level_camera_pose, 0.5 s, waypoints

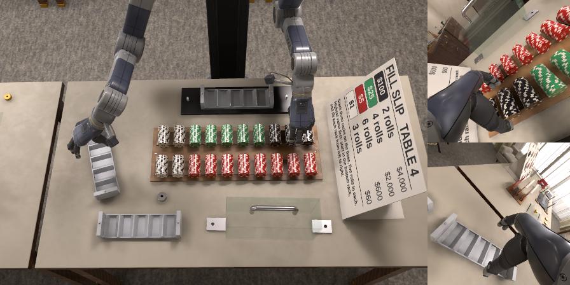R -414 1191 553, 0 100 0, -96 0 -28, 92, tips 15 -7 125, 24 100 126, 6 100 125, -10 40 66, -21 39 60. L 223 1241 638, 0 100 0, 0 0 100, 82, tips 15 1 124, 24 -95 126, 6 -96 125, -10 -41 66, -21 -40 59. Base. Camera 1303, -3 90 43, 100 3 0
R397798388500600500404500472092t500500500i500500500m500500500r500500500l500500500 L556810410500600500500500600082t500500500i500500500m500500500r500500500l500500500 B500500500

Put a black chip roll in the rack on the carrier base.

L556818410500600500500500600081t500500501m500501500
